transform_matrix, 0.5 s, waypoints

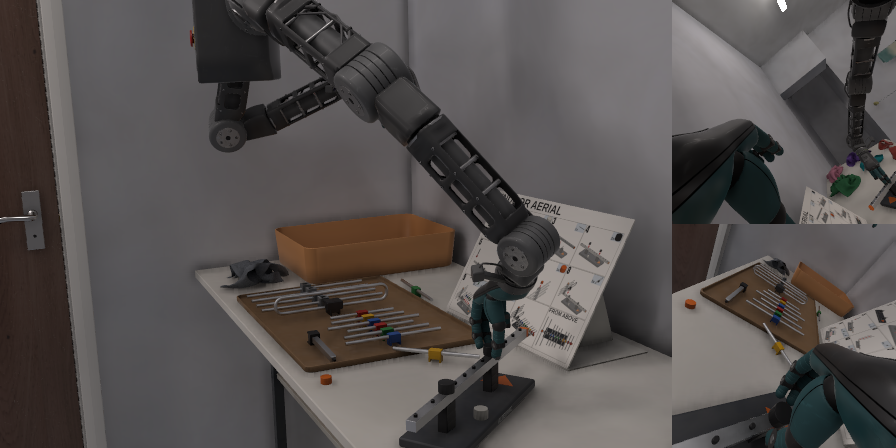R 367 -538 95, -1 2 -100, -6 100 2, 35, tips 15 22 125, 23 72 125, 6 72 125, -10 40 66. L 359 121 459, 25 -66 -71, -24 67 -70, 96, tips 15 12 123, 21 -106 124, 4 -106 125, -13 -107 122. Base. Camera -70 -1809 579, 14 97 -20, 99 -15 -4
right matrix: -0.998 -0.062 -0.015 0.367 -0.062 0.998 0.016 -0.538 0.014 0.017 -1.000 0.095; gripper: 0.035; thumb: 0.015 0.022 0.125; index: 0.023 0.072 0.125; middle: 0.006 0.072 0.125; ring: -0.010 0.040 0.066
left matrix: -0.938 -0.243 0.245 0.359 -0.345 0.668 -0.659 0.121 -0.003 -0.704 -0.711 0.459; gripper: 0.096; thumb: 0.015 0.012 0.123; index: 0.021 -0.106 0.124; middle: 0.004 -0.106 0.125; ring: -0.013 -0.107 0.122
base: 0.000 0.000 0.000

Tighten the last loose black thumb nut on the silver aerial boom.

right matrix: -1.000 -0.028 -0.014 0.368 -0.028 0.999 0.015 -0.536 0.014 0.016 -1.000 0.095; gripper: 0.025; thumb: 0.015 0.028 0.124; index: 0.023 0.068 0.125; middle: 0.006 0.067 0.125
left matrix: -0.938 -0.243 0.245 0.359 -0.345 0.667 -0.660 0.121 -0.003 -0.704 -0.710 0.459
